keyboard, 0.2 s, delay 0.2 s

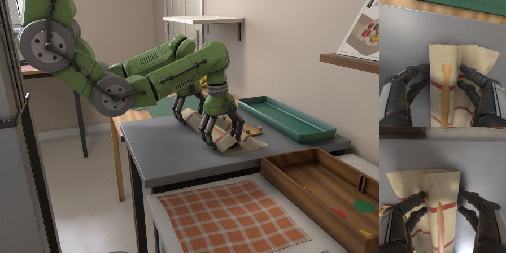R 92 391 908, 11 99 5, -91 12 -40, 64, tips 18 -40 147, 18 40 147, -18 40 147, -18 -40 147. L -1 392 1122, 11 99 5, 91 -12 40, 64, tips 18 41 147, 18 -40 147, -18 -40 147, -18 40 147. Base. Camera 414, -1 36 93, 100 2 0

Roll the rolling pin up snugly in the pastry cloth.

R> x13 thumb 0 2 0 index 0 -2 0 middle 0 -2 0 ring 0 2 0 L> x13 thumb 0 -2 0 index 0 2 0 middle 0 2 0 ring 0 -2 0
